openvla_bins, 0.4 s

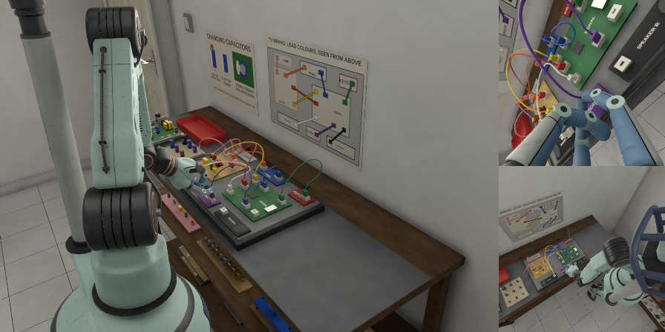R -120 61 1271, 66 38 64, -54 84 5, 14, tips 0 28 99, 7 4 146, -7 4 146. Base. Camera 758, -8 -87 -49

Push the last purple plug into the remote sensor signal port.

129 134 132 128 128 128 20 128 128 130 128 128 128 128 128 128 128 128 128
